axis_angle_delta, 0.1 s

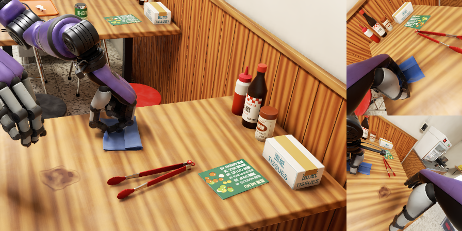R 759 -87 217, 0 0 -100, 100 0 0, 168, tips 26 -18 216, 37 182 218, 7 183 219, -22 184 213, -49 181 180. L 853 253 17, -19 -15 -97, -76 -60 24, 0, tips 29 -69 196, 32 -92 198, 12 -79 110, -17 -74 98, -38 -73 89. Camera 1494 -810 856, -30 80 -53, 91 40 8

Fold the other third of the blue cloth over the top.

right position: 0.0 0.0 0.0; rotation: -0.45 0.85 0.27 0.1
left position: 0.5 0.2 1.0; rotation: -0.65 0.74 0.17 8.8; thumb: 0.2 -1.9 -0.9; index: 0.3 1.7 -1.0; middle: 0.0 0.1 0.0; ring: -0.1 -0.1 -0.1; little: 0.1 0.0 0.0
